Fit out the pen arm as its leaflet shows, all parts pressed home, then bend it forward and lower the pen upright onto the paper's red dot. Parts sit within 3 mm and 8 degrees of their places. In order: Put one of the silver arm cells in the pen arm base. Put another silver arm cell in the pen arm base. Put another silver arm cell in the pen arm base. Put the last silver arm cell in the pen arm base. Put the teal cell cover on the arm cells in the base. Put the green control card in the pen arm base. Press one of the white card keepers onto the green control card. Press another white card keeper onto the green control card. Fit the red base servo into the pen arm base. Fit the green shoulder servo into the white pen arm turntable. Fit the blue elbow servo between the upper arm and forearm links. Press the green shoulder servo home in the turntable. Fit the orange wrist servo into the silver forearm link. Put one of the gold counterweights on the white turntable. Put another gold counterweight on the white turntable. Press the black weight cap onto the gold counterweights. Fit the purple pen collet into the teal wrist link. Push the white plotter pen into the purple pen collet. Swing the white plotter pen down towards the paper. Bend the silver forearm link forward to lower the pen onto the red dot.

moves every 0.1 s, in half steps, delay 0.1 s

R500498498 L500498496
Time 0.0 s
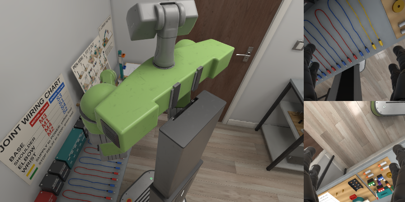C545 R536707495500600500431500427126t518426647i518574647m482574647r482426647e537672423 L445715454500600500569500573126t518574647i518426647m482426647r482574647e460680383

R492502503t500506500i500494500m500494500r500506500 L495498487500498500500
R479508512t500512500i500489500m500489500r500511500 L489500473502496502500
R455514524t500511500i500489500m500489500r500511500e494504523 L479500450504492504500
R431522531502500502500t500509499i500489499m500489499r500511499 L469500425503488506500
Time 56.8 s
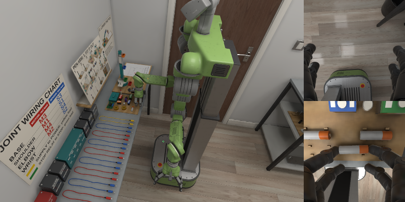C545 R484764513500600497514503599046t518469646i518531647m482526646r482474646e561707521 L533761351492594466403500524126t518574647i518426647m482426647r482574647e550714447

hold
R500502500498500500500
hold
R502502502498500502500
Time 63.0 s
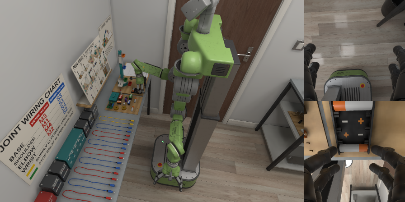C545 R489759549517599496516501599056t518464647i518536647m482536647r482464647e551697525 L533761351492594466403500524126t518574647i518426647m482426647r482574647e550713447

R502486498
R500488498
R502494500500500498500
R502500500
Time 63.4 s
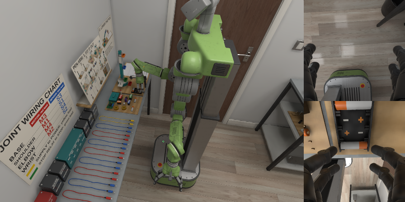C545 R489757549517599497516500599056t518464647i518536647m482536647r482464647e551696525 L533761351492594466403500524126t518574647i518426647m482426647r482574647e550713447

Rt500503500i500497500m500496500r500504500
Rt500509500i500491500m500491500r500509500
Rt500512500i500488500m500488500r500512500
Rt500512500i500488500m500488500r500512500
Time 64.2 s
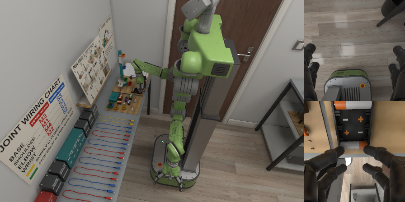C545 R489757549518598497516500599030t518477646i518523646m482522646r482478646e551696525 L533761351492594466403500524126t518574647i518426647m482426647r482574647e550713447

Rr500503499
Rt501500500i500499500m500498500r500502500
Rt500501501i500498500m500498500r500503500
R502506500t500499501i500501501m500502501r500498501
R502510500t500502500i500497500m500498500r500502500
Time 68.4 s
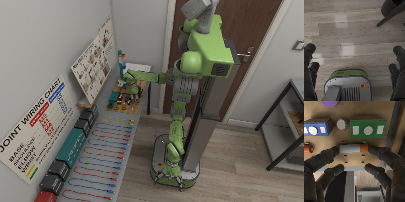C545 R479763523517598498516500599046t518469647i518531647m482527646r482473646e545700522 L533761351492594466403500524126t518574647i518426647m482426647r482574647e550713447

R512502499
R508508499t500504499i500496499m500499500r500501500
R504512500m500498500r500502500
R504516500t500503500i500497500
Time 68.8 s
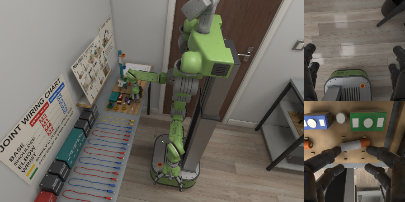C545 R481762523517599498516500599040t518471646i518528646m482527646r482473646e547700521 L533761351492594466403500524126t518574647i518426647m482426647r482574647e550713447

hold
R500504500498500500500i500498500m500499500r500501500
Rt500502500i500497500m500499500r500501500
Rt500503500m500498500r500502500
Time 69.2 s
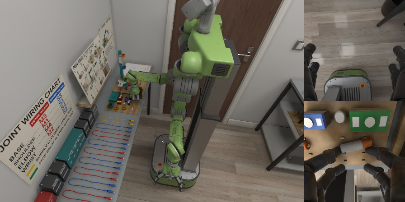C545 R481764523517598498516500599037t518473646i518526646m482525646r482475646e547701521 L533761351492594466403500524126t518574647i518426647m482426647r482574647e550713447

Rm500499500r500501500
Rt500499500i500501500m500502500r500498500
R498500502t500494500i500506501m500509501r500491501
Rt500490500i500510501m500513501r500488501
R498498502t500491500i500511501r500489501
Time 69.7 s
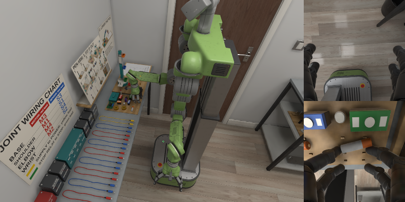C545 R481764523517598497516500599042t518470647i518528646m482528646r482472646e547701521 L533761351492594466403500524126t518574647i518426647m482426647r482574647e550713447

R498490500500494500500i500510500
R496480500500490500500i500508500m500503500r500497500
R494474501500488500500i500502500
R496476502500490500500i500499500
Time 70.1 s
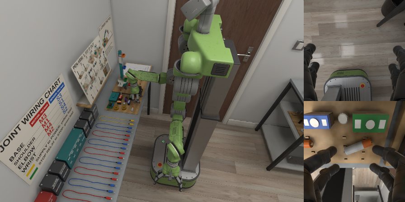C545 R480761523517598498512500599060t518463647i518539647m482536647r482463647e547700521 L533761351492594466403501524126t518574647i518426647m482426647r482574647e550713447

R498484500500494500500
R500494500
Ri500499500
hold
R502500500500496500500m500499500r500501500
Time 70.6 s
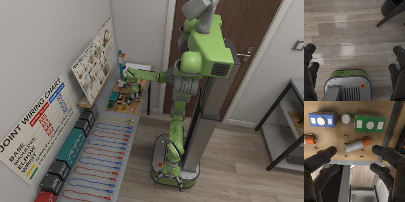C545 R480759523517598499508500600058t518463647i518538647m482537647r482463647e546698521 L533761351492594466403500524126t518574647i518426647m482426647r482574647e550713447

R502502504500486502500t500501500i500498500
R503504510500474502500
R505506513500462504500i500499500
R505510515500458504500
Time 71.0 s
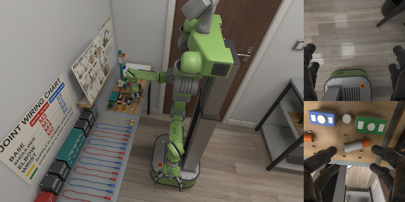C545 R480759524517599500498500600057t518464647i518536647m482536647r482464647e546698521 L533761351492594466403500524126t518574647i518426647m482426647r482574647e550713447

R503516510500468504500
R501520506500480504500t500503500i500497500m500497500r500503500
R502514502500490502500t500508500i500491500m500491500r500509500
Rt500502500i500498500m500498500r500502500
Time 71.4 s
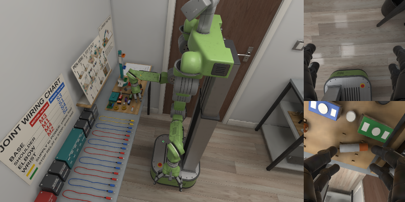C545 R480762526514599503476500597056t518464647i518536647m482536647r482464647e548699521 L533761351492594466403500524126t518574647i518426647m482426647r482574647e550713447

Rt500503499i500495499m500495499r500505499
Rt500504499i500495499m500496499r500504499
hold
hold
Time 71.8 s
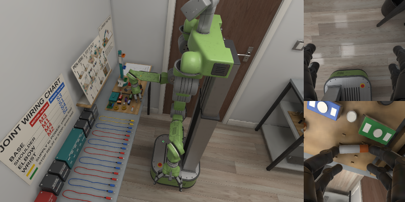C545 R480763526514599504474500596047t518468646i518532647m482530646r482470646e549699521 L533761351492594466403500524126t518574647i518426647m482426647r482574647e550713447

Rt500503500
hold
hold
R502496500
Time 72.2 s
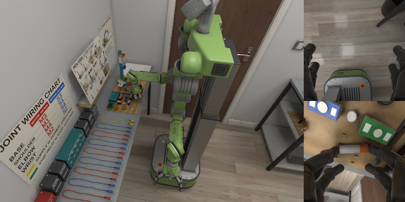C545 R480763526514599504474500596046t518469647i518531647m482527646r482473646e549699521 L533761351492594466403500524126t518574647i518426647m482426647r482574647e550713447

R502492500
R500490500
R500492500
R502494500
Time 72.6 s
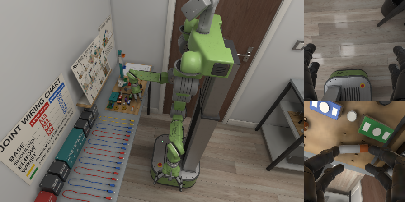C545 R480762526514599504474500597046t518469647i518532647m482527646r482473646e549698521 L533761351492594466403500524126t518574647i518426647m482426647r482574647e550713447

hold
hold
hold
R496498500
R492498499
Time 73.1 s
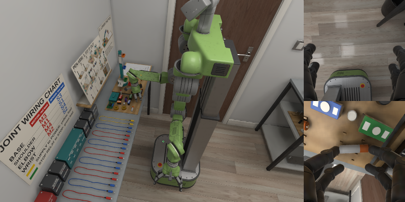C545 R480761526514599504474500597046t518469647i518532647m482527646r482473646e549698521 L533761351492594466403500524126t518574647i518426647m482426647r482574647e550713447

R490498497
R492500497
R496504500
R500508500
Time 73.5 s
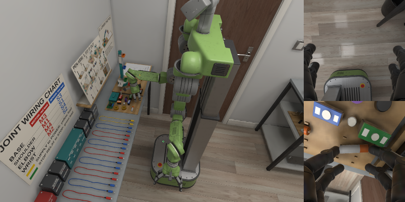C545 R478761526514599504474500597046t518469647i518532647m482527646r482473646e547698521 L533761351492594466403500524126t518574647i518426647m482426647r482574647e550713447

R500512500
R500510500
R502508500
hold
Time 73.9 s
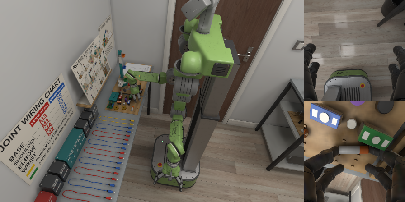C545 R478763526514599504474500596047t518469647i518532647m482527646r482473646e546699521 L533761351492594466403500524126t518574647i518426647m482426647r482574647e550713447

hold
hold
R504494500m500499500r500501500
R504490500
R504488500i500495499
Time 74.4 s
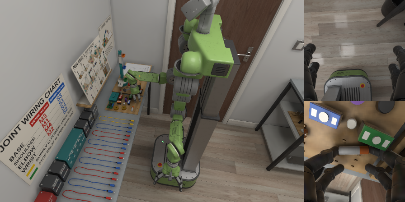C545 R478763526514599504474500596047t518469647i518532647m482527646r482473646e547699521 L533761351492594466403500524126t518574647i518426647m482426647r482574647e550713447

R502488500
R502490500
hold
hold
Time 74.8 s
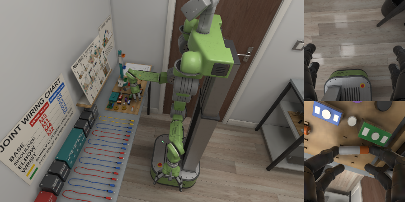C545 R478761526513599504474500597047t518469647i518532647m482526646r482473646e547698521 L533761351492594466403500524126t518574647i518426647m482426647r482574647e550713447

hold
R501490512500506500500
R501482528500514500500
R503474555500526498500
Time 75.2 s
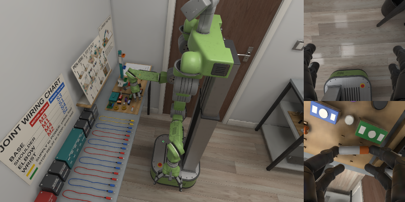C545 R479761527514599504475500597047t518469647i518532647m482526646r482473646e547698521 L533761351492594466403500524126t518574647i518426647m482426647r482574647e550713447

R504470579500536496500
R499472592502542496500
R497482590502542496500
R495498568502532496500
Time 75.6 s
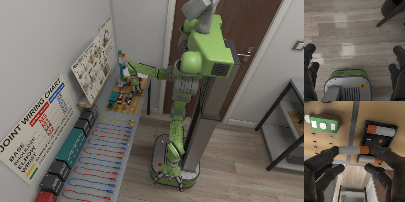C545 R479755543516599500502500600047t518469647i518532647m482526646r482473646e544695525 L533761351492594466403500524126t518574647i518426647m482426647r482574647e550713447

R496510542502518498500
R496510518502508498500
hold
R502500498
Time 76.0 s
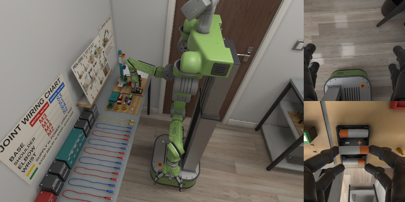C545 R478756551518598498515499599047t518469647i518532647m482526646r482473646e540695528 L533761351492594466403500524126t518574647i518426647m482426647r482574647e550713447

hold
hold
hold
R502502500
R502504498
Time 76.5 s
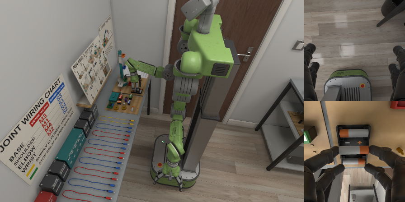C545 R478756551518598498515499599047t518469647i518532647m482526646r482473646e540695528 L533761351492594466403500524126t518574647i518426647m482426647r482574647e550713447

R502506498
R502508498500500502500
R502510500
R504510500
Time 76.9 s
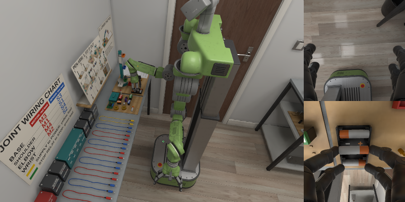C545 R478758551518598498515499599047t518469647i518532647m482526646r482473646e540696528 L533761351492594466403500524126t518574647i518426647m482426647r482574647e550713447

R502508500
R502508500
R502508500
R502498500
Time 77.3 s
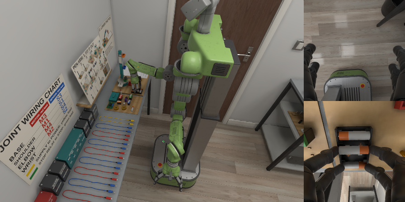C545 R478759551517599498515499599047t518469647i518532646m482526646r482473646e541697528 L533761351492594466403500524126t518574647i518426647m482426647r482574647e550713447

hold
hold
hold
hold
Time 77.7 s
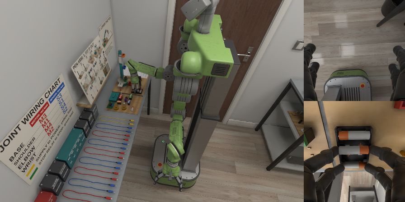C545 R478759551517599498515499599047t518469647i518532646m482526646r482473646e541697528 L533761351492594466403500524126t518574647i518426647m482426647r482574647e550713447

hold
Ri500496500
Rt500501500i500499500
Rt500499500i500501500
Ri500501500m500502500r500498500
Rt500498500i500502500m500503500r500497500
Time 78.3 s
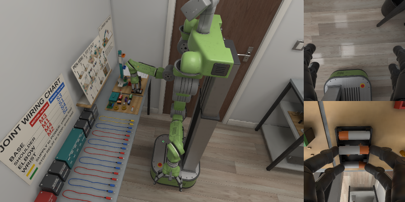C545 R478759551517599498515499599048t518468647i518532647m482526646r482473646e541697528 L533761351492594466403500524126t518574647i518426647m482426647r482574647e550713447

Rt500497500i500502500m500504500r500496500
Rt500495500i500504500m500505500r500495500
Rt500495500i500502500m500503500
Rt500498500m500505500r500495500
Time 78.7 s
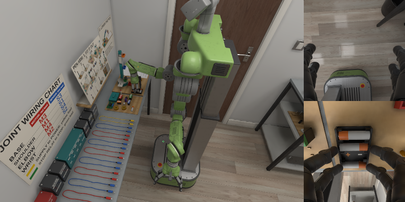C545 R478759551517598498515499599054t518465647i518535647m482530646r482470646e541697528 L533761351492594466403500524126t518574647i518426647m482426647r482574647e550713447

Rt500501500
hold
Rm500502501
hold
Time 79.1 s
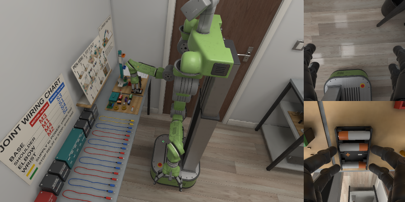C545 R478759551517598498515499599056t518463647i518536647m482534646r482465646e541697528 L533761351492594466403500524126t518574647i518426647m482426647r482574647e550713447

R502494498r500499501
R502486498498502500500t500502500i500498500m500498500r500502501
Rt500508500i500492500m500492500r500508500
R502494500500502500500t500512500i500488500m500488500r500512500
Rt500512500i500488500m500488500r500512500
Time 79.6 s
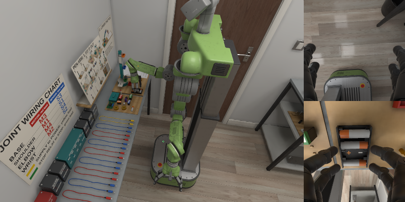C545 R478757551517598497516500599051t518466647i518534647m482534647r482467647e541696528 L533761351492594466403500524126t518574647i518426647m482426647r482574647e550713447

Rt500503499i500496499m500496499r500504499
R502500500t500504499i500495499m500495499r500506499
Rt500503500i500497500m500497500r500502500
Rt500504499i500496499m500495499r500504499
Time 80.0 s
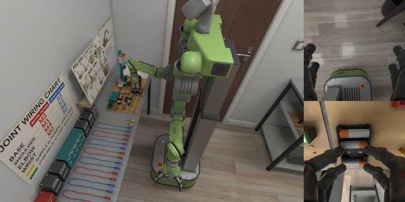C545 R478757551517598498516500599032t518476646i518524646m482524646r482476646e541696528 L533761351492594466403500524126t518574647i518426647m482426647r482574647e550713447

Rr500503499
Rt501500500i500499500m500499500r500501500
Rt500501500i500498500m500498500r500503500
R502504500i500498500m500498500r500502500
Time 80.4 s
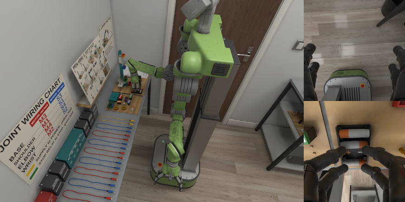C545 R479757551517598498516500599025t518480645i518520645m482519646r482480645e541696528 L533761351492594466403500524126t518574647i518426647m482426647r482574647e550713447

R502510500t500500501i500501501m500501501r500499501
R502508500t500499501
hold
R502496498t500498501
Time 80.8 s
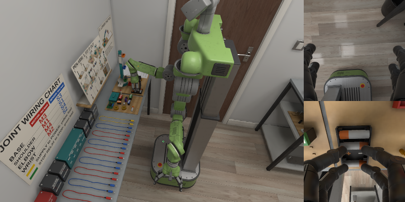C545 R478758551517599498516500599023t518481646i518519646m482520647r482480647e541696528 L533761351492594466403500524126t518574647i518426647m482426647r482574647e550713447

R503484492t500495501i500505501m500503500r500497500
R499480466t500490501i500510501m500508500r500492500
R494484435t500487500i500513500m500514500r500486500
R495490411t500488500i500512500m500513500r500487500
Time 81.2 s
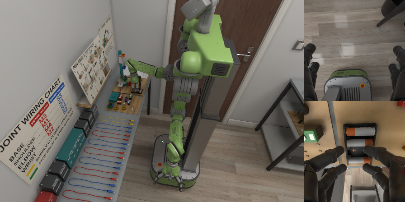C545 R478756548517599498516500599032t518476647i518524647m482523647r482477647e541695527 L533761351492594466403501524126t518574647i518426647m482426647r482574647e550713447

R493492403
R494494401500500502500
R496498401r500498500
R500500401498500502500i500501500
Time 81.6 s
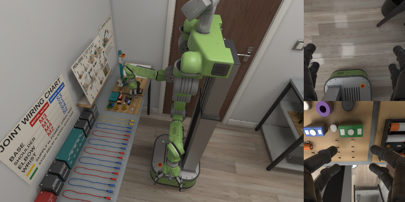C545 R476754529517599499516499599055t518464647i518535647m482535647r482465647e542696523 L533761351492594466403501524126t518574647i518426647m482426647r482574647e550713447

R500502401498500502500
R501502406498500504500
R500502414
R502502434
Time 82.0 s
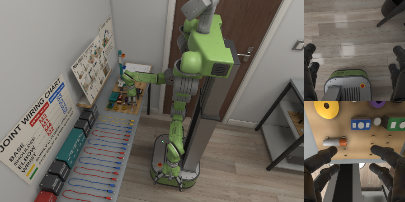C545 R475755506515599499516499599055t518464647i518536647m482535647r482464647e542698518 L533761351492594466403501524126t518574647i518426647m482426647r482574647e550713447

R500504456498500502500
R502504480
R501500494
hold
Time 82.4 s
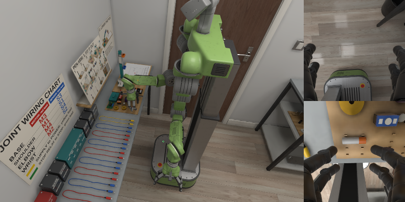C545 R475755498514599498516499599056t518464647i518536647m482535647r482464647e541699516 L533761351492594466403500524126t518574647i518426647m482426647r482574647e550713447

hold
hold
R502518502
R502534502500500502500
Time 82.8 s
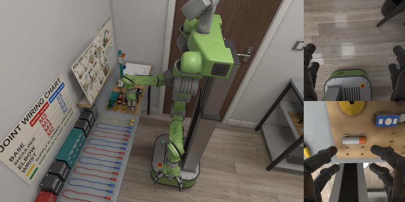C545 R475756498514599498516500599056t518464647i518536647m482535647r482464647e541699516 L533761351492594466403500524126t518574647i518426647m482426647r482574647e550713447

R502540502
R502536502
R502522502
hold
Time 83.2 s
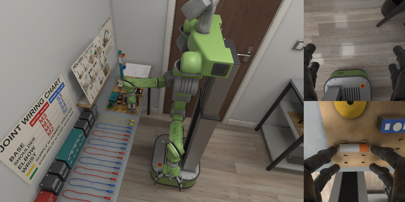C545 R475763498514599498516500599056t518464647i518536647m482535647r482464647e542702516 L533761351492594466403500524126t518574647i518426647m482426647r482574647e550713447

hold
Rt500503500i500497500m500497500r500503500
Rt500509500i500492500m500491500r500509500
Rt500502500i500498500m500497500r500502500
Rt500503499i500495499m500495499r500505499
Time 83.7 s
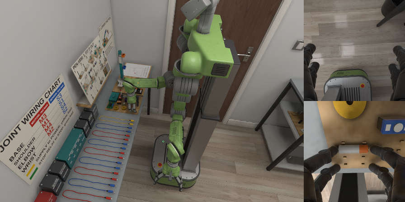C545 R475764498514599498516500599053t518465647i518535647m482534647r482465647e542702516 L533761351492594466403500524126t518574647i518426647m482426647r482574647e550713447

Rt500504499i500494499m500496499r500504499
hold
hold
hold
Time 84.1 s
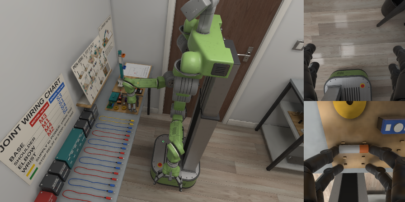C545 R475764498514599498516500599047t518468647i518532646m482528646r482471646e542702516 L533761351492594466403500524126t518574647i518426647m482426647r482574647e550713447

hold
hold
R500494500
R500490500
R502488500
